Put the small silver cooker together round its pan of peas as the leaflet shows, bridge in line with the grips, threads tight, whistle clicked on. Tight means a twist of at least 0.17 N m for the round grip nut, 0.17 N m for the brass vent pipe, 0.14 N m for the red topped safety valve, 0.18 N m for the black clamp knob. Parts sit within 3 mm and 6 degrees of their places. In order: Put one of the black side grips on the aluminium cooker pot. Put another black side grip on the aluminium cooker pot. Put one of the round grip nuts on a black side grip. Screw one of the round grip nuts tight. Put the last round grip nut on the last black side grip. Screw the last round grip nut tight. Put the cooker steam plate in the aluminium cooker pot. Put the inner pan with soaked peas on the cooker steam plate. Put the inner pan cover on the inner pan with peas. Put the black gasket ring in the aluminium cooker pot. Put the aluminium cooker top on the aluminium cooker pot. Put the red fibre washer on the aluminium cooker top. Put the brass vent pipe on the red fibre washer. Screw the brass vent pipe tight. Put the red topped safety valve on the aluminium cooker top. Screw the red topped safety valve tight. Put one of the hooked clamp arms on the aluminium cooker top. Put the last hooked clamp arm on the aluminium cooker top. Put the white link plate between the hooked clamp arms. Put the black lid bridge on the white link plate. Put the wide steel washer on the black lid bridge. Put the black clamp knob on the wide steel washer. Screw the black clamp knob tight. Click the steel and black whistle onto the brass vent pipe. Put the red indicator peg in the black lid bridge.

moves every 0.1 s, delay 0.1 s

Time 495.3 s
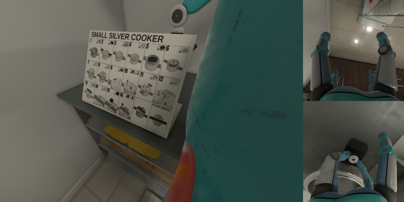C538 R527550381501600500424501435022t500483623i576500622m500517623r419500620e578454352 L413532193500600499587501550126t500573623i573500623m500427623r427500623e405465122 E440538

Rt500498500i506500497m500502500r496500497
Rt500498500i512500493r492500494
R501499500500497500500i515500490m500501500r491500494
R501499501500490500500i511500493r486500490
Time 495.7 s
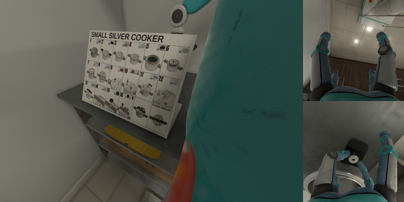C538 R527550381501600500424501435027t500480623i581500619m500520622r418500619e578454352 L413532193500600499587501550126t500573623i573500623m500427623r427500623e405465122 E440538

R501499501500478500500i509500493
R501499500501465500500i506500495m500501501r494500495
R501499500501456500500i504500496r497500497
R500498500500452500500r497500497
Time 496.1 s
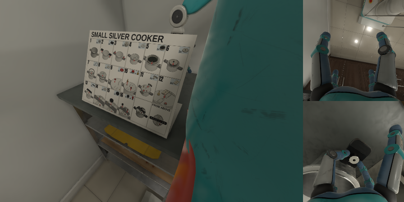C538 R527550381501600501449501414028t500479623i593500611m500520623r408500612e578454352 L413532193500600499587501550126t500573623i573500623m500427623r427500623e405465122 E440538

R500498500500461500500i502500499
R500498500500480500500i501500500r494500495
hold
Rr497500497
